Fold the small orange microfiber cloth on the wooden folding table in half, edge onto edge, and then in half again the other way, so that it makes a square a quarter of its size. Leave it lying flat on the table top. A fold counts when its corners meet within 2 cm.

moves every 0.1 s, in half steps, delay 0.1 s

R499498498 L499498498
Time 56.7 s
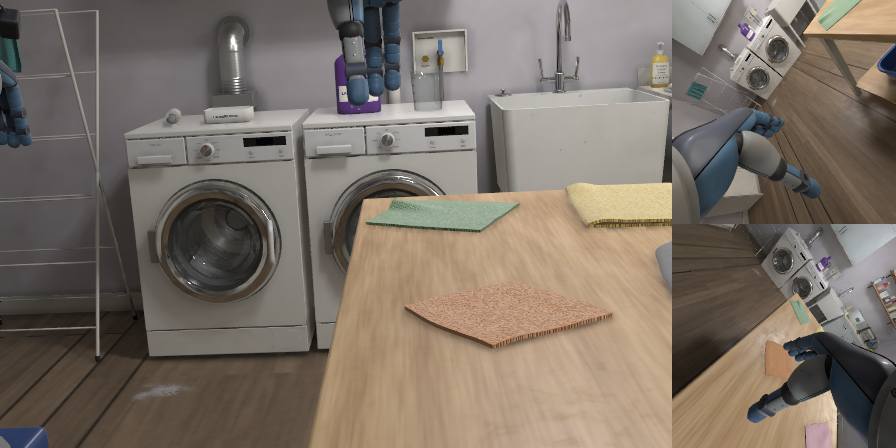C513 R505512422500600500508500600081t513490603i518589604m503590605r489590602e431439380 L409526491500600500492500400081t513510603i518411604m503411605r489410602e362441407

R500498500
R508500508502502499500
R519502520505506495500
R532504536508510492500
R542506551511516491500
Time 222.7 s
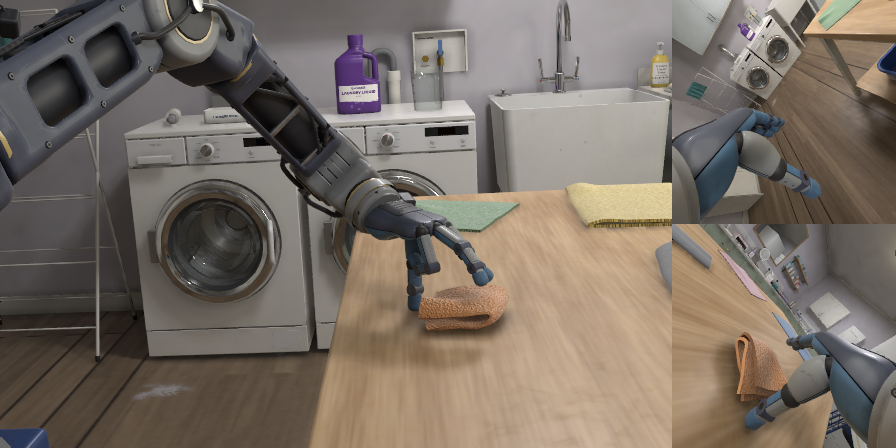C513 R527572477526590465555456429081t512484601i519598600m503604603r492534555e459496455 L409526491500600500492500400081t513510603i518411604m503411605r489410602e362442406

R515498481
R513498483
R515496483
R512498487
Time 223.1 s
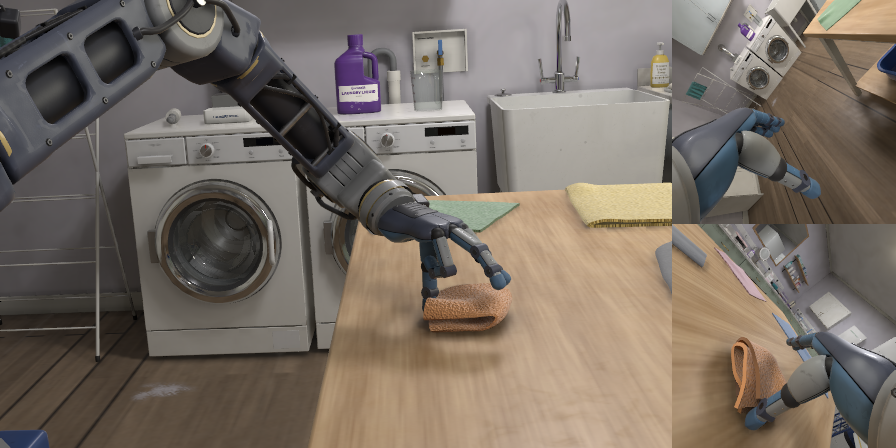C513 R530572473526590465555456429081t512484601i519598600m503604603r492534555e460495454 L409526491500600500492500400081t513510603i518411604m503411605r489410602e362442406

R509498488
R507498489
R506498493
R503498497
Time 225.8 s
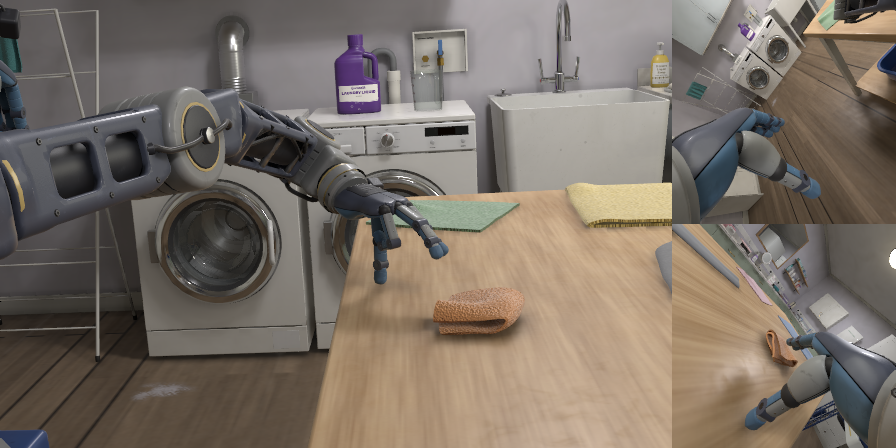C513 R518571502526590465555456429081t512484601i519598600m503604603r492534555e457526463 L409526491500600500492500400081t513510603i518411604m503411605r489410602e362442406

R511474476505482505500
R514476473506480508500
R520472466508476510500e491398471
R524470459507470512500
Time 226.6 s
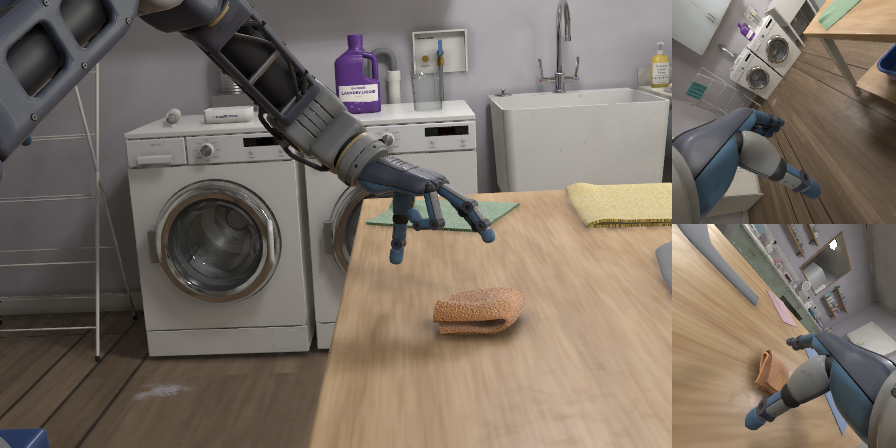C513 R527562489524596483583471452081t512484601i519598600m503604603r492534555e455484451 L409526491500600500492500400081t513510603i518411604m503411605r489410602e362442406

R536500452508472510500
R535502454508472510500
R526502464508472510500
R518504474506476510500
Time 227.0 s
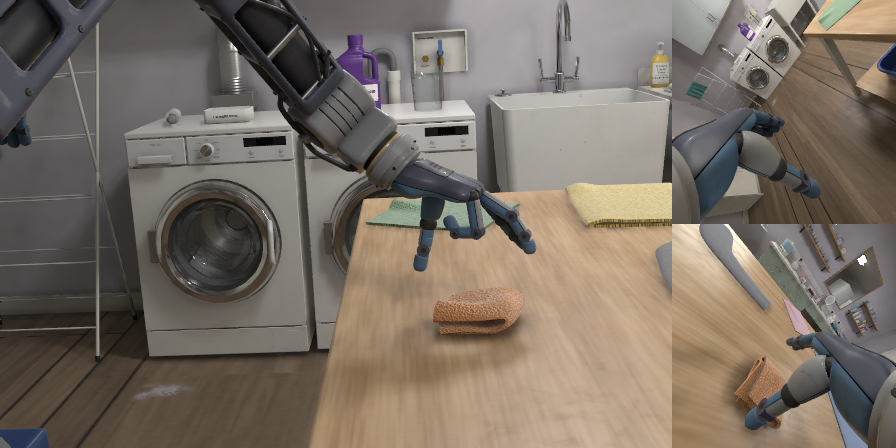C513 R534563480519598493593480470081t512484601i519598600m503604603r492534555e458473441 L409526491500600500492500400081t513510603i518411604m503411605r489410602e362442406

R508510488503486505500
R504518495
R499526498
R499532498
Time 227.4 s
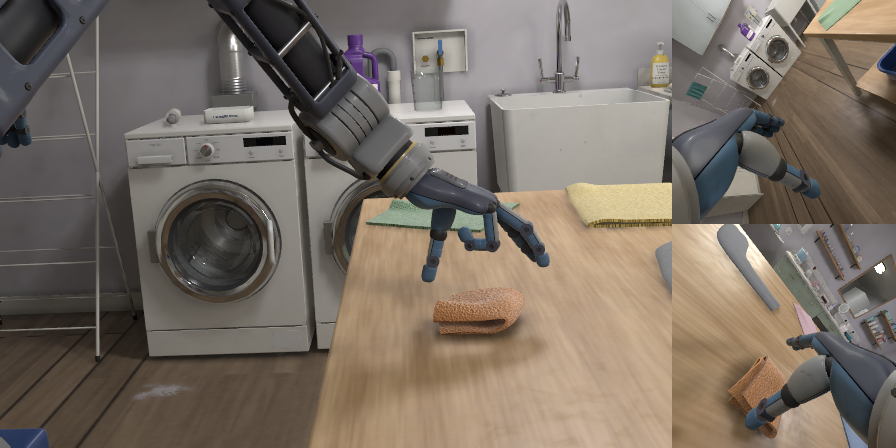C513 R535566478516599496596483478081t512484601i519598600m503604603r492534555e460471437 L409526491500600500492500400081t513510603i518411604m503411605r489410602e362442406

R498536499
R501532498
R501522498
R501510498
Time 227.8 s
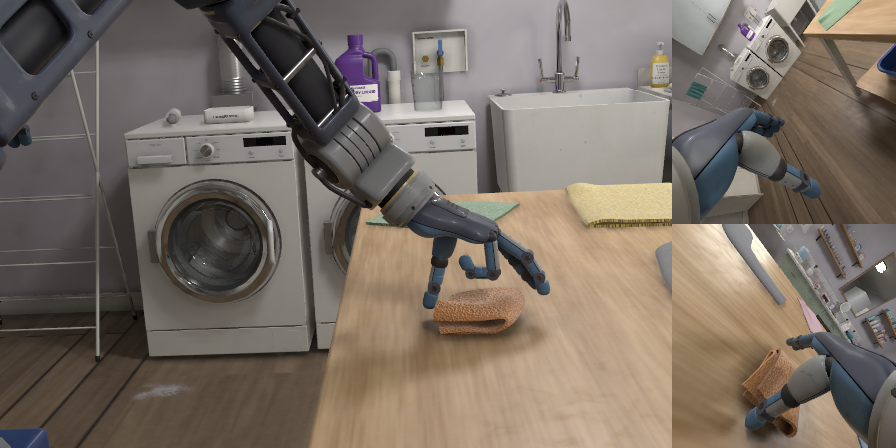C513 R535574478516599496596483478081t512484601i519598600m503604603r492534555e461475440 L409526491500600500492500400081t513510603i518411604m503411605r489410602e362442406

R499504498
R499500498
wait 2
Rt501508503i499493503m500492502
Rt502512504i499489505m500488504
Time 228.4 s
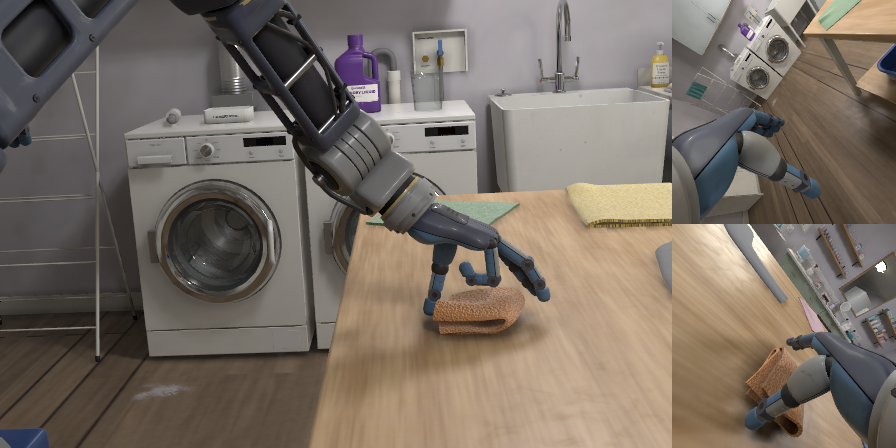C513 R535575478516599496596483478081t512484601i519598600m503604603r492534555e462476441 L409526491500600500492500400081t513510603i518411604m503411605r489410602e362442406

Rt502511503m500489503
Ri499496501m500491501
Rm500494500
Rm500495500
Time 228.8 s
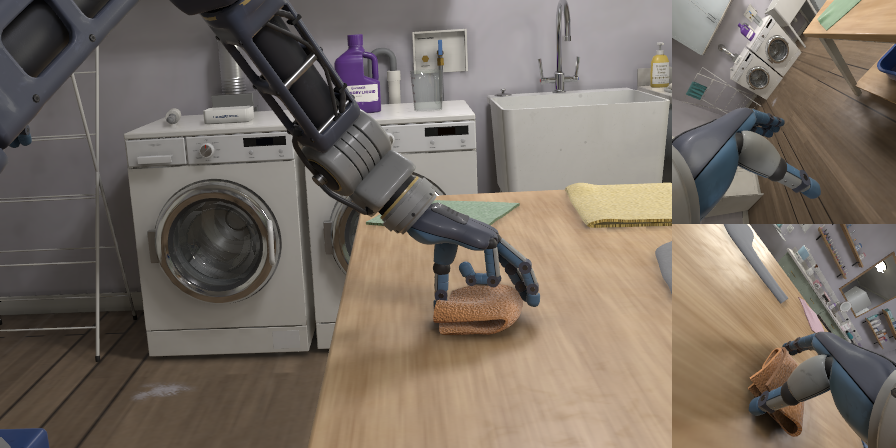C513 R535575478516599496596483478080t514496605i518586605m503591606r492534555e462476441 L409526491500600500492500400081t513510603i518411604m503411605r489410602e362442406

Rm500496500
hold
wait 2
R502500499
R505500497
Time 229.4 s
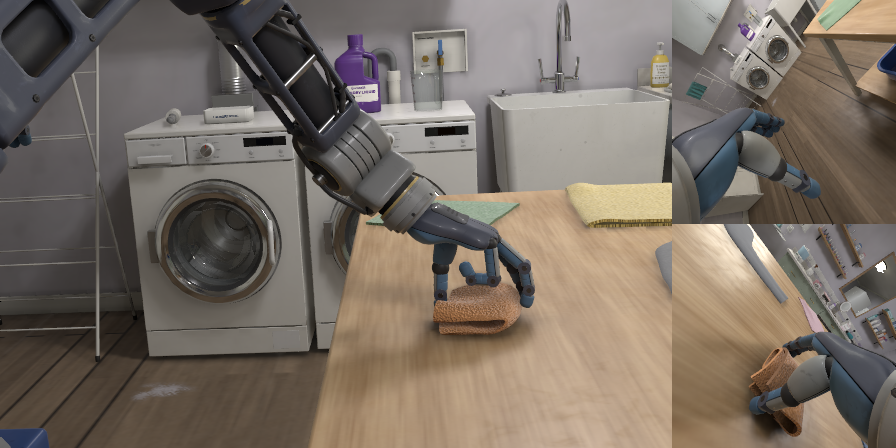C513 R535575478516599496596483478077t514496605i517586605m503585606r492534555e462476441 L409526491500600500492500400081t513510603i518411604m503411605r489410602e362442406

R505500497
R507498496
R509498496
R511498497
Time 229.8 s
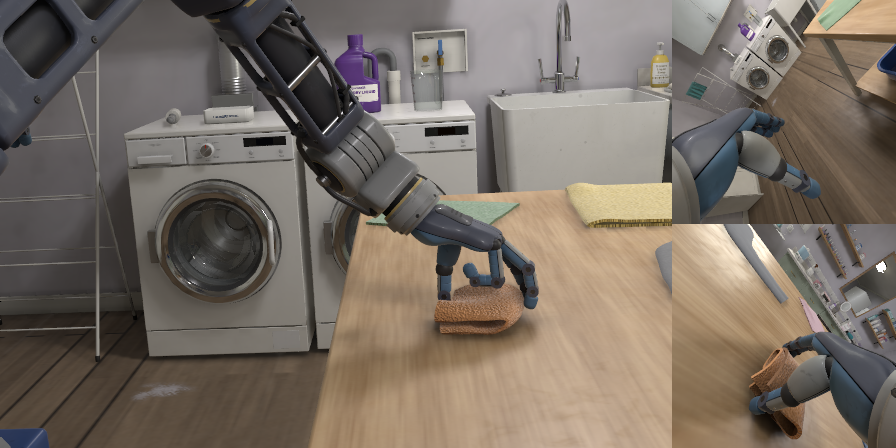C513 R537575478516599496596483478077t514496605i517586605m503585606r492534555e463477441 L409526491500600500492500400081t513510603i518411604m503411605r489410602e362442406

R511498497
R514498495
R514498495
R513498497
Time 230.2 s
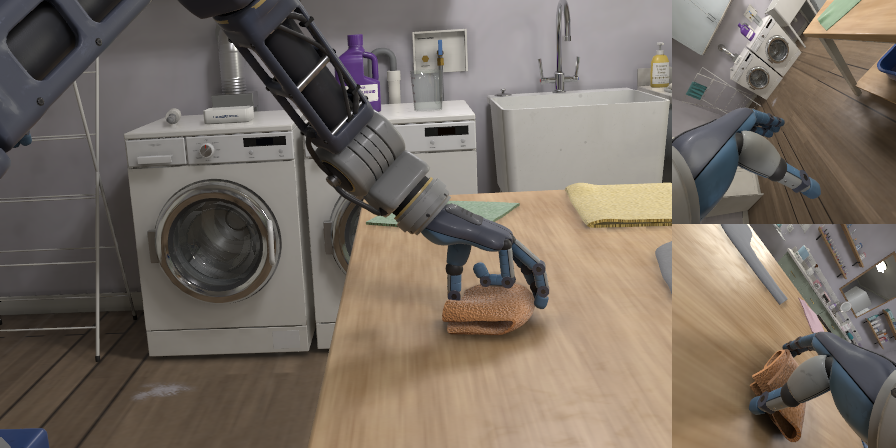C513 R539575477516599496596483478077t514496605i517586605m503585606r492534555e464477441 L409526491500600500492500400081t513510603i518411604m503411605r489410602e362442406

R509498498
R505498497
hold
hold
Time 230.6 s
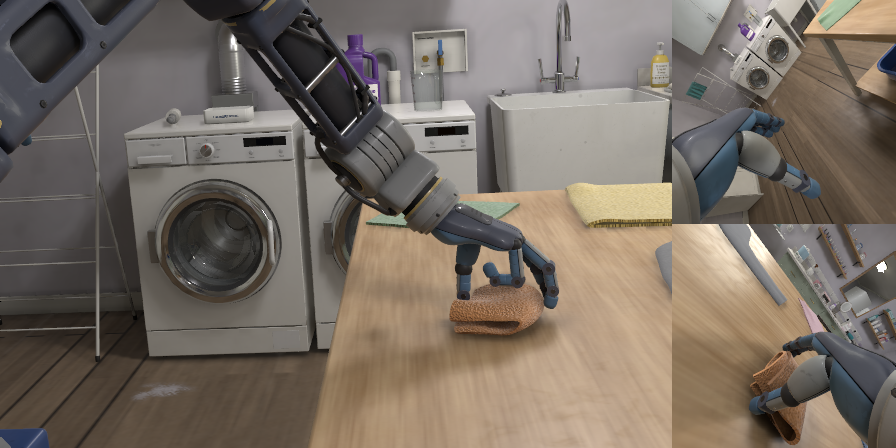C513 R541575477516599496596483478077t514496605i517586605m503585606r492534555e465478441 L409526491500600500492500400081t513510603i518411604m503411605r489410602e362442406

hold
Rt498488496i502514494m500513497
Rm500514497
Rt498490497i501512495m500512497
Rm500507499
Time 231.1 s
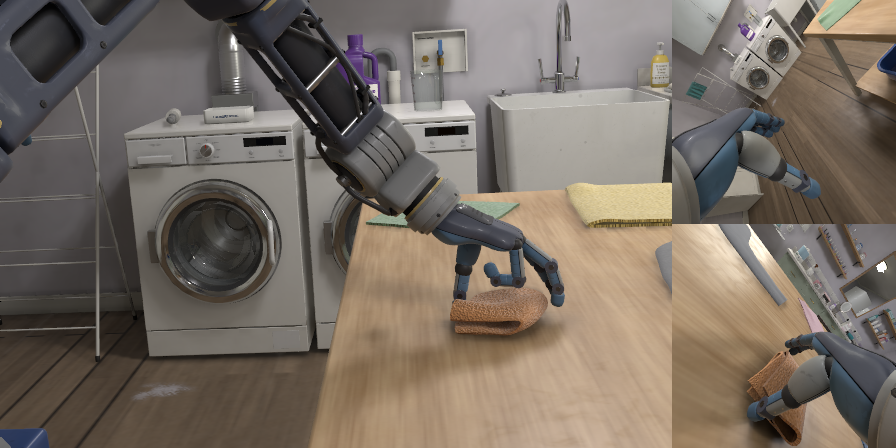C513 R542575477516599496596483478081t513488602i519596601m503595604r492534555e465478441 L409526491500600500492500400081t513510603i518411604m503411605r489410602e362442406

Rm500505499
hold
hold
Rm500501500
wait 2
R499472498
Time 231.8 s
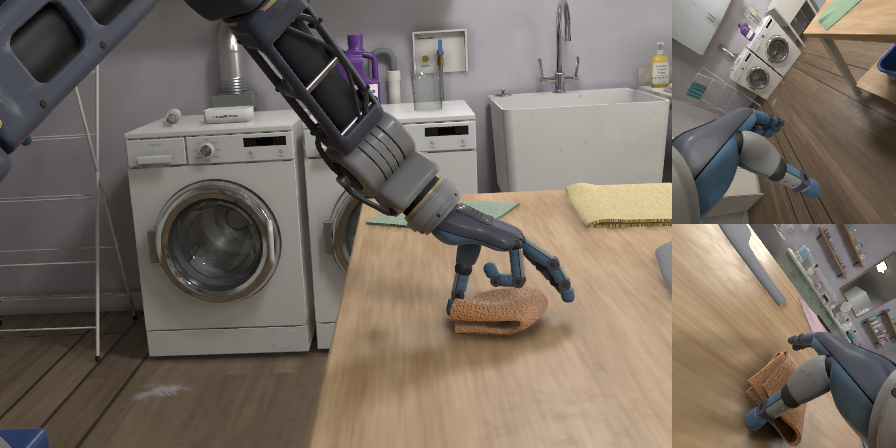C513 R542575477516599496596483478081t512484601i519601599m503604602r492534555e465478441 L409526491500600500492500400081t513510603i518411604m503411605r489410602e362442406

R499448498
R499444498
R498458501500502500500e490482491
R492472508497512495500
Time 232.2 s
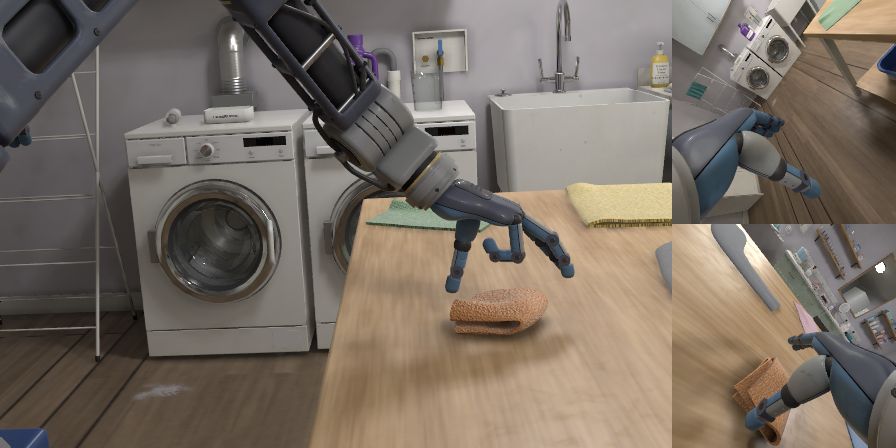C513 R541567477516599496596483478081t512484601i519601599m503604602r492534555e465473437 L409526491500600500492500400081t513510603i518411604m503411605r489410602e362442406

R480484519494524490500
R464490534492530490500
R455492542492532490500
R454494546493532488500
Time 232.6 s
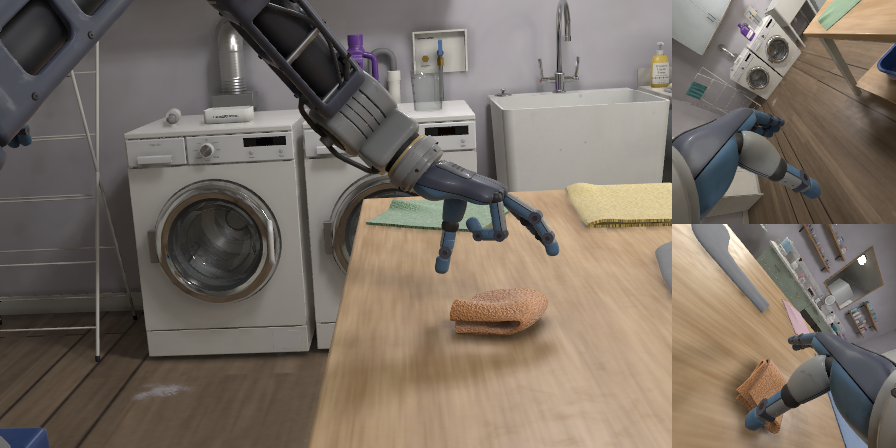C513 R538563481520597490591478465081t512484601i519601599m503604602r492534555e461476442 L409526491500600500492500400081t513510603i518411604m503411605r489410602e362441406

R456496546493530488500
R462502541493530488500
R470508535492532490500
R475516532492532490500
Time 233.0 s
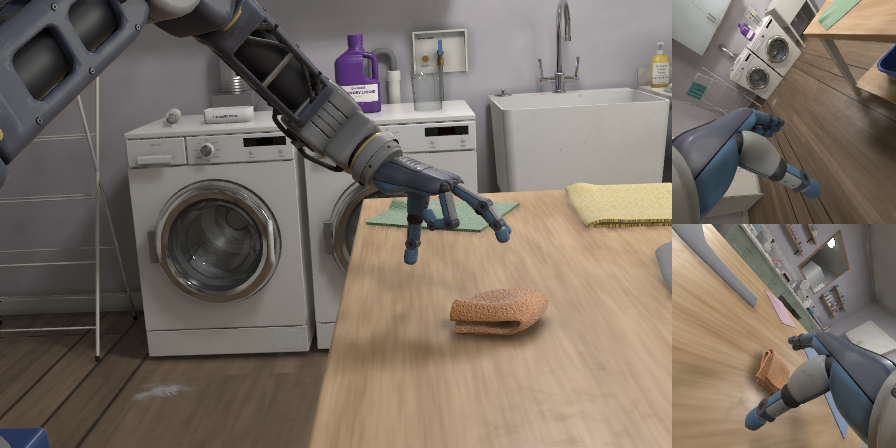C513 R529563491525595480578468447081t512484601i519601599m503604602r492534555e457487452 L409526491500600500492500400081t513510603i518411604m503411605r489410602e362441406

R475522531493530488500
R478528527495528488500
R484528522494524490500
R490520514495516495500
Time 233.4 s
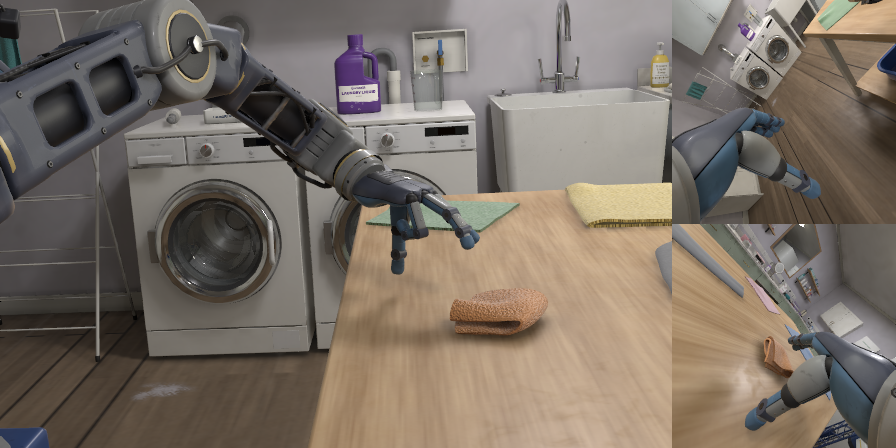C513 R524567497527591469562459433081t512484601i519601599m503604602r492534555e457507460 L409526491500600500492500400081t513510603i518411604m503411605r489410602e362441406

R494510507499510498500
hold
R499500498
hold
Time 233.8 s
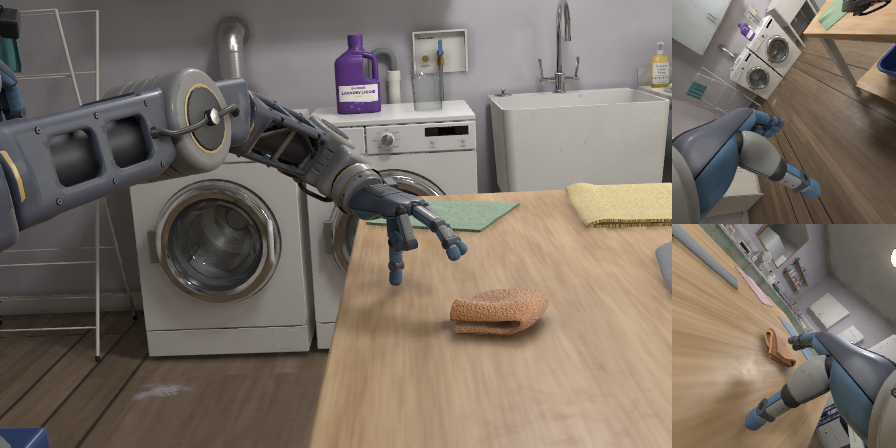C513 R522571499526590465554456428081t512484601i519601599m503604602r492534555e459522462 L409526491500600500492500400081t513510603i518411604m503411605r489410602e362441406

hold
hold
R485478496501494502500t501506502i501488506m502486503
R472460490505488505500
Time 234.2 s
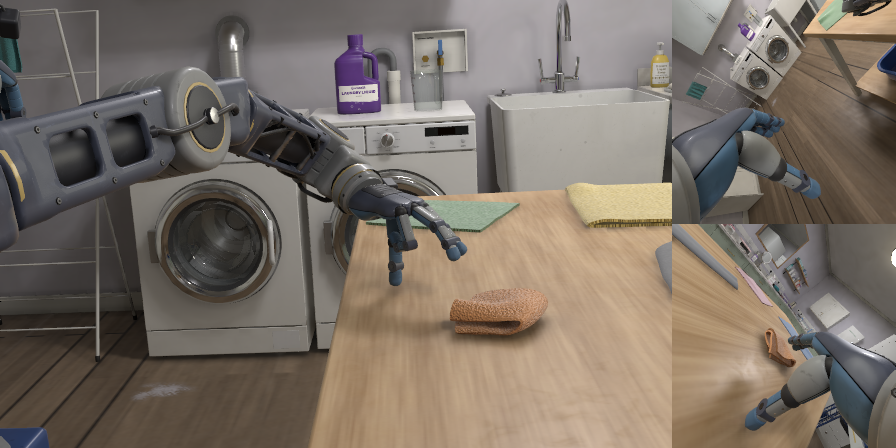C513 R522571499526590465555457429081t512484601i519601599m503603602r492534555e458521462 L409526491500600500492500400081t513510603i518411604m503411605r489410602e362441406

R462448488509484506500
R458444486508482508500t500502501
R454438485510482509500e459390468
R456440486510482509500
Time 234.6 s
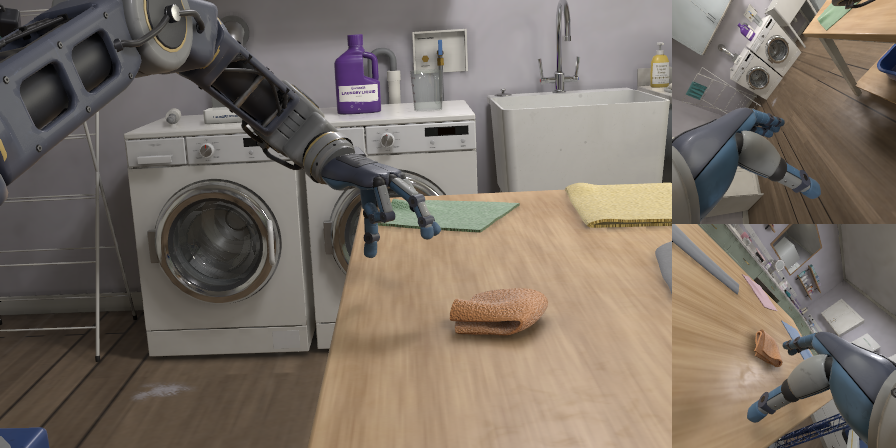C513 R514560497525593473565463434081t513490603i520589604m505590605r492534555e452497459 L409526491500600500492500400081t513510603i518411604m503411605r489410602e362441406

R462450486506486508500
R475466491505490505500
R487482494
R495492496
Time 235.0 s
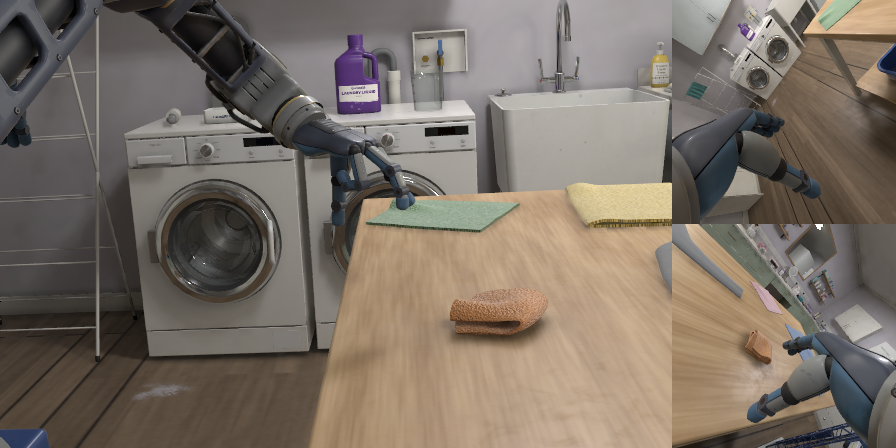C513 R507551496523595481573470439081t513490603i520589604m505590605r492534555e446481452 L409526491500600500492500400081t513510603i518411604m503411605r489410602e362442406

R499496498
hold
hold
R501498498500498500500
hold
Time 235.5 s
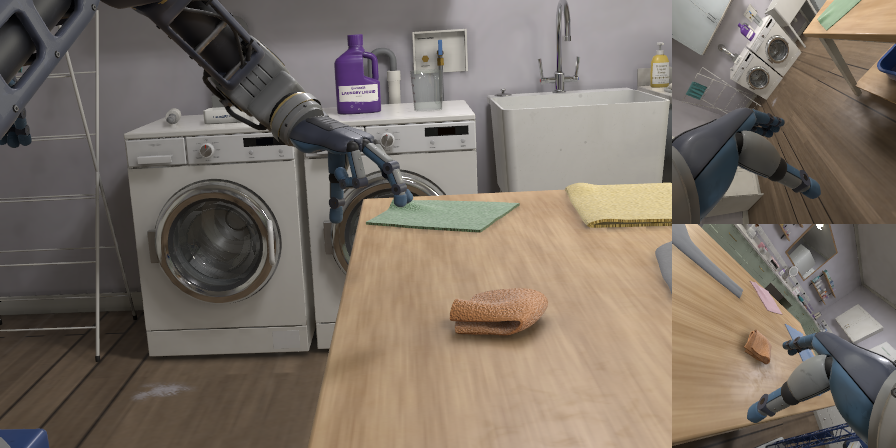C513 R507551496523595480573470439081t513490603i520589604m505590605r492534555e446479451 L409526491500600500492500400081t513510603i518411604m503411605r489410602e362442406

hold
hold
hold
hold
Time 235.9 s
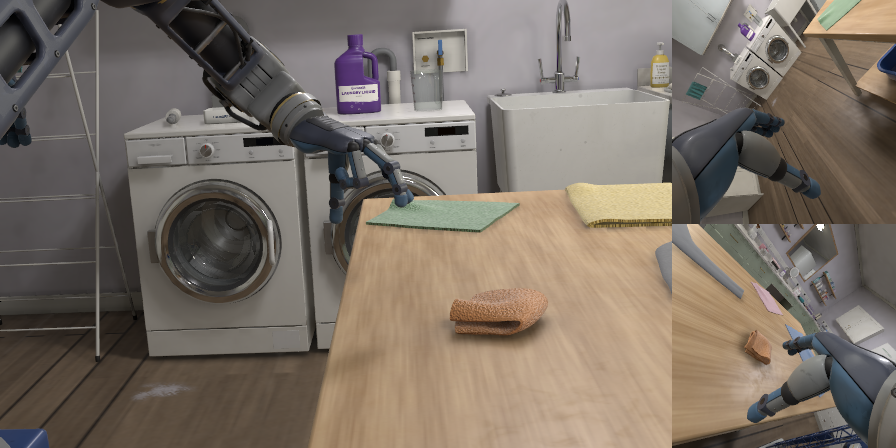C513 R507551496523595480574470439081t513490603i520589604m505590605r492534555e446479451 L409526491500600500492500400081t513510603i518411604m503411605r489410602e362442406

hold
hold
hold
hold
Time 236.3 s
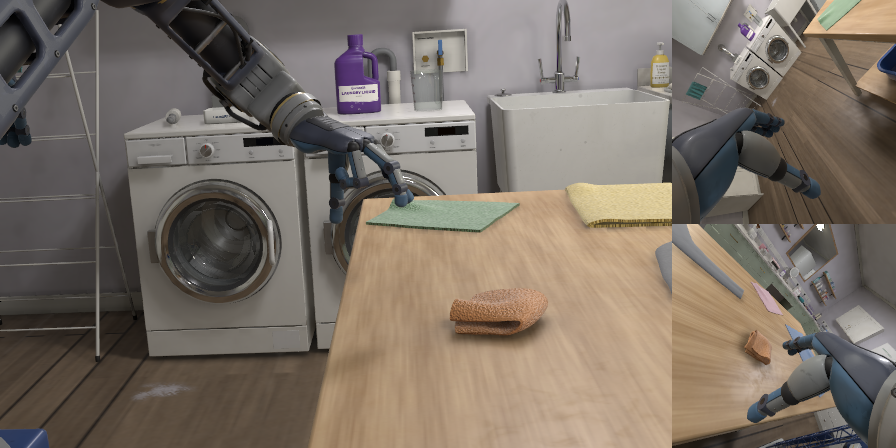C513 R507551496523595481574470439081t513490603i520589604m505590605r492534555e446479451 L409526491500600500492500400081t513510603i518411604m503411605r489410602e362442406

done
